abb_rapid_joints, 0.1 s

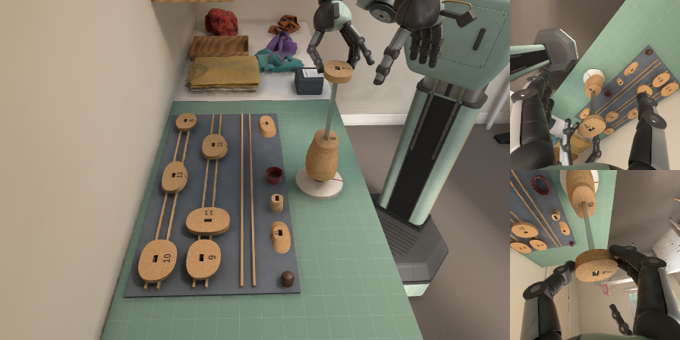R joints 136 61 -104 125 -64 25 34, 487 -166 1190, 31 45 -84, -70 71 12, 60, tips 0 -38 145, 23 29 146, 0 40 147, -23 79 145. L joints 149 -4 -131 74 -69 69 -32, 530 12 1257, 0 0 -100, 98 -17 0, 126, tips 0 76 145, 23 -74 147, 0 -74 147, -23 -74 147. Torso joints 725. Base. Camera 1231 242 1575, -55 -50 -67, -68 74 0
T_ROB_R: MoveAbsJ [136.0,60.9,-104.1,124.7,-63.9,25.3,33.6], vmax, fine, tool0;
T_ROB_R: g_MoveTo 60.4;
T_ROB_R: Set_thumb [0.0,-38.2,144.8];
T_ROB_R: Set_index [23.0,29.3,145.8];
T_ROB_R: Set_middle [0.0,39.8,146.8];
T_ROB_R: Set_ring [-23.0,79.2,144.9];
T_ROB_L: MoveAbsJ [149.5,-3.7,-131.3,74.2,-69.1,68.6,-32.3], vmax, fine, tool0;
T_ROB_L: g_MoveTo 126.1;
T_ROB_L: Set_thumb [0.0,75.7,144.9];
T_ROB_L: Set_index [23.0,-74.1,146.5];
T_ROB_L: Set_middle [0.0,-74.1,146.5];
T_ROB_L: Set_ring [-23.0,-74.1,146.5];
Set_torso [725.2];
Set_base [0.0,0.0,0.0];

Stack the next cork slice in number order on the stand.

T_ROB_R: MoveAbsJ [133.7,62.1,-104.7,126.4,-62.7,22.4,33.2], vmax, fine, tool0;
T_ROB_R: g_MoveTo 45.5;
T_ROB_R: Set_thumb [0.0,-22.0,141.7];
T_ROB_R: Set_index [23.0,21.2,144.1];
T_ROB_R: Set_middle [0.0,22.5,143.9];
T_ROB_R: Set_ring [-23.0,79.9,144.5];
T_ROB_L: MoveAbsJ [149.5,-3.7,-131.3,74.1,-69.1,68.6,-32.3], vmax, fine, tool0;
Set_base [-0.2,0.0,0.0];
